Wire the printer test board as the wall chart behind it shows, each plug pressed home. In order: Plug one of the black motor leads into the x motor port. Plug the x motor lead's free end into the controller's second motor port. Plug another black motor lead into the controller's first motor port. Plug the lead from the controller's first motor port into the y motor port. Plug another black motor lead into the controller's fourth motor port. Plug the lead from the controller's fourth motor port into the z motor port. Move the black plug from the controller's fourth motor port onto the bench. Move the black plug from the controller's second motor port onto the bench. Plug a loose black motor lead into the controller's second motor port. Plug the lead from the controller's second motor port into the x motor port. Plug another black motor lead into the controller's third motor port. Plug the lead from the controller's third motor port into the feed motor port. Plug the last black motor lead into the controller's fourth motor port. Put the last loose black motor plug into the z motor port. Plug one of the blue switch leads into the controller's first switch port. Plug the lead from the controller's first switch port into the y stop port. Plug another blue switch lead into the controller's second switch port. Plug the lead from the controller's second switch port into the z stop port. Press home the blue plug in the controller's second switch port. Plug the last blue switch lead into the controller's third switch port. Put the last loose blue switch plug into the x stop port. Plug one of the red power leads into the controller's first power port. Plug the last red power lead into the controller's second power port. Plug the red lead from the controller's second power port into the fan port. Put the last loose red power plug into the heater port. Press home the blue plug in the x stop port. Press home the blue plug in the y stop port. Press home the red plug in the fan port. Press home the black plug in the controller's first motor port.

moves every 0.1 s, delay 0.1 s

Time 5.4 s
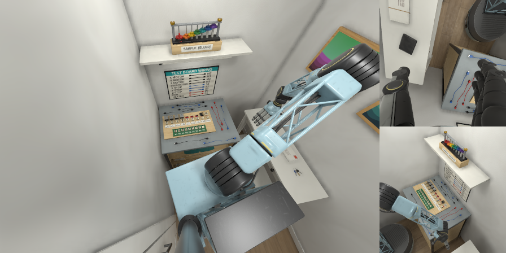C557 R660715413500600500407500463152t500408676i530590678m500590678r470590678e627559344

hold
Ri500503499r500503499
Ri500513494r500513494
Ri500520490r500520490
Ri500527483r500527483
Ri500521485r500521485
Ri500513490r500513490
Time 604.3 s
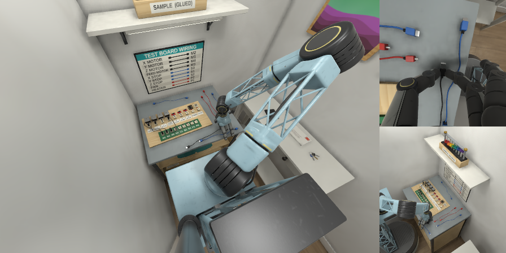C557 R566716390518598500543493410008t500483675i530595676m500514678r470595676e611552357

hold
hold
R500500500
hold
hold
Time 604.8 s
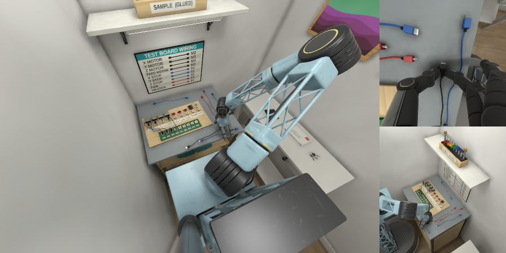C557 R567717389517599501543493410008t500483675i530595676m500514678r470595676e612553357

R499500501
R499501501t500511496m500479491
Rt500504499m500493498
R500501500t500499500m500501500
hold
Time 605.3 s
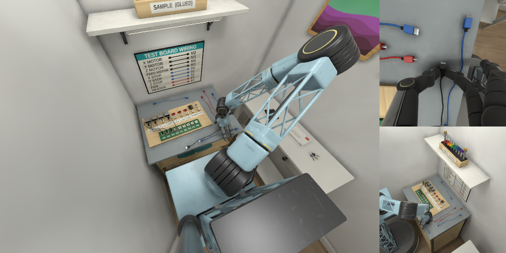C557 R566717390517599501543493410009t500482675i530595676m500515678r470595676e611553358

Rm500500499
Rt500499500m500500499
Rt500496500m500502499
Rt500491500i500510495m500506499r500510495
Rt500490501i500519489m500507500r500517491
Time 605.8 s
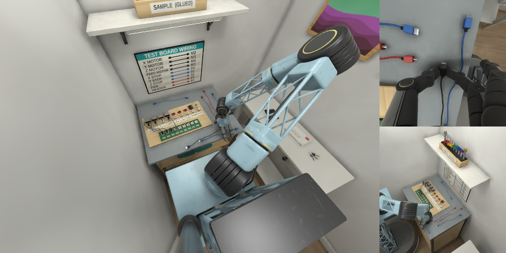C557 R566717390517599501543493410015t500480675i530595676m500519678r470595676e611553358

Rt500490501i500520488m500504501r500517490
Ri500518488r500516489
R499501499501500497500t500494501i500511492r500514490
R499501499502500495500i500507494r500510492
R498501499504501491500r500506495
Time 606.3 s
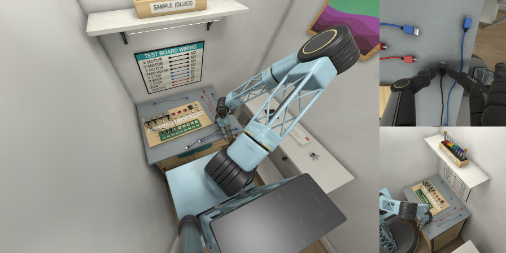C557 R566717390519598502543493410029t500472675i530621660m500524678r470621660e609553360

R497501498506501488500t500497501e482507522
R496502498507500486500
R496502499507500486500t500499501i500501499
R497501499507501486500
R497501499507501486500t500500501
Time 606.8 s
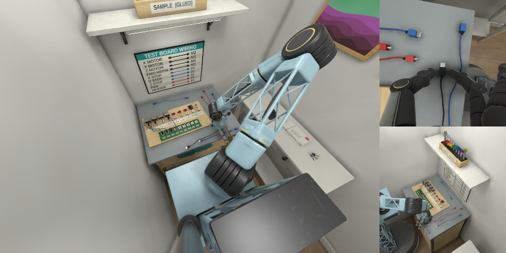C557 R566717389537592511541495409030t500471676i530624657m500524678r470625657e601556369

R497501498507500486500
R497501498507500486500t500503500
R498501498507501486500
R498500498507501486500t500503500e468526530
R497500499507501485500
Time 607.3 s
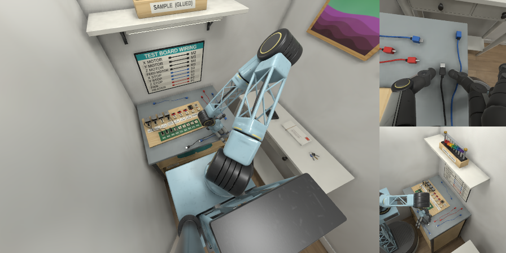C557 R565717389557579522540497408028t500472676i530625657m500524678r470625657e587565383

R497500499507500486500
R497500499506500487500
R498499498505501489500
R499499499504501492500
R499501499503500494500
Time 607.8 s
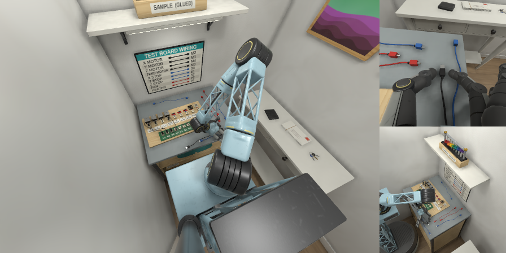C557 R564717388574561530538499408027t500474676i530625657m500524678r470625657e569578397

hold
hold
hold
hold
R500502500500499500500t500501500m500499500
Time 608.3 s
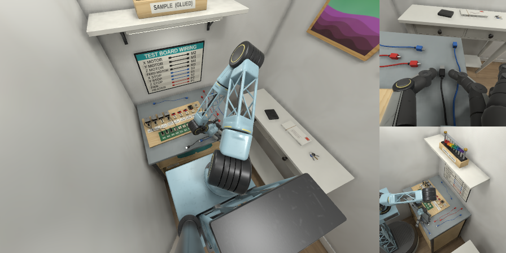C557 R564717388576557531538499408027t500474676i530625657m500524678r470625657e567580398

R500505500501498500500t500503500m500497500
R500505500501498500500t500504499i500499501m500495499r500499501
R499504501501498500500t500509497i500495505m500488496r500495504
Rt500501500i500501500m500499500r500500499
R500501500m500503501r500501499
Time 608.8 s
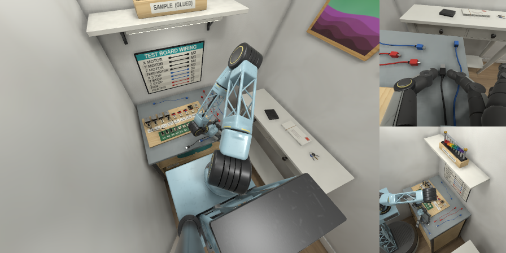C557 R564719388575557534541500409013t500479675i530623659m500516676r470622659e566583399

Ri500502498m500505502
Rt500499500m500498500
Rm500495500
hold
Rm500495500
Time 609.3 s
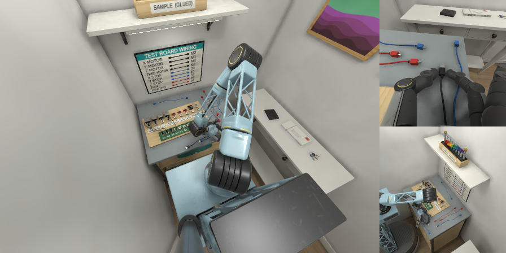C557 R564719388575557534541500409015t500478676i530623659m500517678r470624657e566583399

Rm500495500
Rm500495500
Rt500503499i500502498m500496498
Rt500509497i500499501m500489494r500495505
Rt500515495i500495504m500481491r500493506
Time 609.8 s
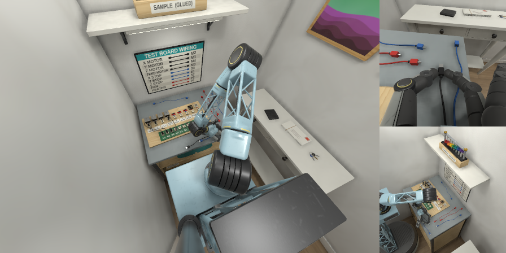C557 R564719388575557534541500409012t500477676i530622659m500512678r470624657e566583399

Rt500510496i500492507m500487494r500493506
R500496500499500501500t500507498i500491507m500491496r500492506e506495496
R499488500499501502500t500506498i500492506r500492506
R498485499499501502500i500493505r500492506
R499490499r500492505
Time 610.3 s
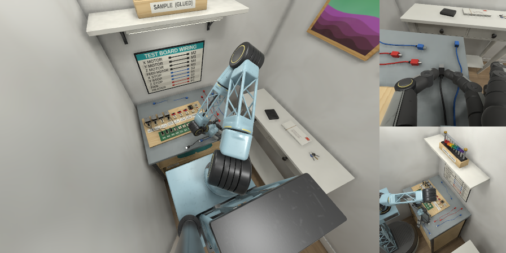C557 R564716389574559533540500409010t500479675i530611668m500513677r470612667e568578397

Ri500497502r500493504
hold
Rr500494503
Ri500499501r500494503
R497490500499501503500
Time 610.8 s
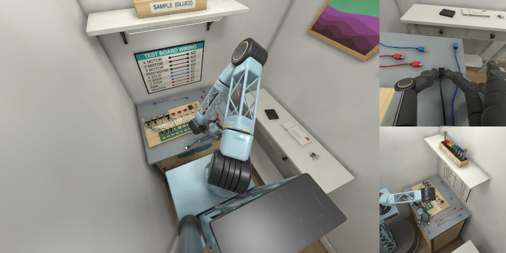C557 R564714388574559532540500408010t500479675i530607671m500513677r470602673e568577396

R494475499497503508500i500500499r500495502
R492464498496505513500t500507497m500489495r500496502e529441460
R492463499495506515500r500496501
R491464501494506516500t500510496m500485493r500498501
R489464502494506517500t500511496m500482492e529443441
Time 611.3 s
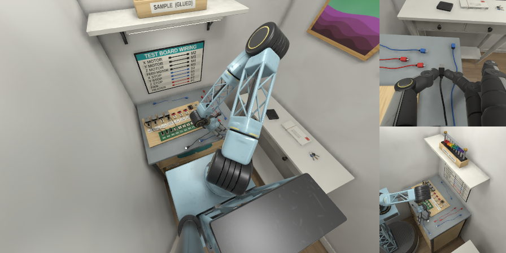C557 R560703388566571525535501406010t500479675i530602674m500512677r470596676e577557383

R488464502494505518500t500513495m500480491
R487465501494503518500t500515494m500478489
R485466499494501517500m500477489e520461441
R484468498494499517500
R484470498494498517500t500515494e512471447
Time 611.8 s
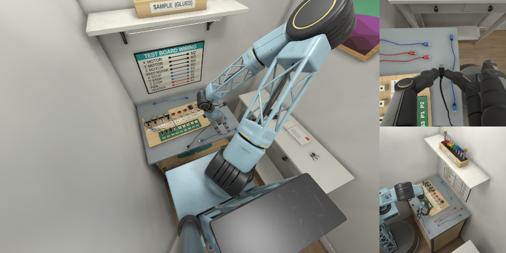C557 R552683388541590512528500404009t500480675i530602674m500512677r470595676e591529348

R484472497495498516500
R483473496495498515500
R485474496495498516500
R487475496495497516500
R486475495495496514500
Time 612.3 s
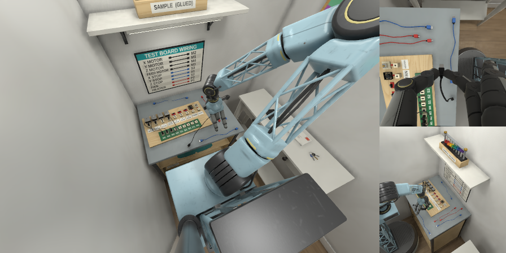C557 R544671386518598505532499405009t500480675i530602674m500512677r470595676e596522330

R484476495496490510500
R483476495497485506500
R482476494498482503500
R482477494498481503500
R483479494497481503500
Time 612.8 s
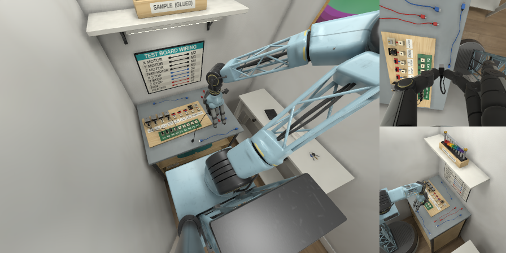C557 R534657383503600501553499415009t500480675i530602674m500512677r470595676e609526320

R485481494497481503500
R485482493498481502500
R485482492498482502500
R487484493497482502500
R490487494497482502500
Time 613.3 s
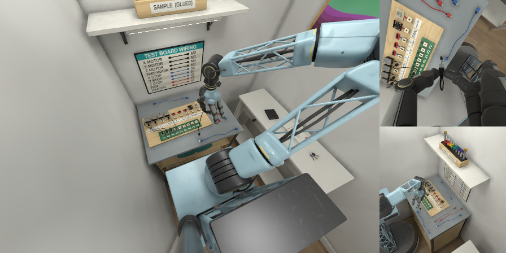C557 R527647379500600498578499437009t500480675i530602674m500512677r470595676e616532322

R492490495498481502500
R492491494499481502500
R492492495499481501500
R492492496500482500500
R493493496500482500500
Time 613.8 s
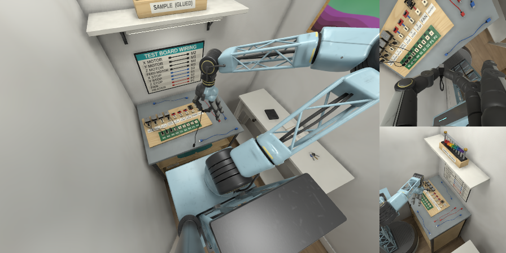C557 R522642376498600495594500467009t500480675i530602674m500512677r470595676e621539327

R494493496500482500500
R495494496500481500500
R495494497500483500500
R497497497500490500500
R499499499
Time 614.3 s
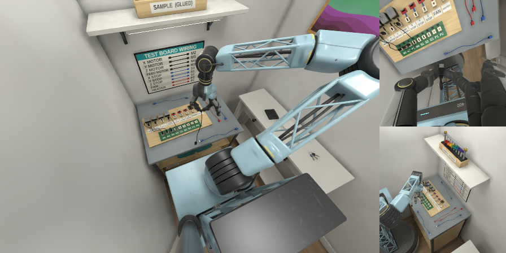C557 R520638374500600496600500496009t500480675i530602674m500512677r470595676e623544332

Rt500513495i500506496m500481491r500499500
Rt500508498m500489496
Rt500506498m500491497
R499499500500498500500
R497497499500491500500
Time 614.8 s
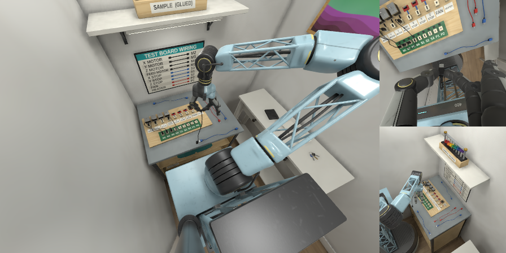C557 R519638374500600496600500499010t500479675i530602674m500513678r470594676e623544332

R496495498500484500500m500490496
R495494497500482500500r500501500
R495495496500481500500t500508497m500487494
R494496497500481500500t500510496m500484493
R495497498500481500500t500512496m500482492
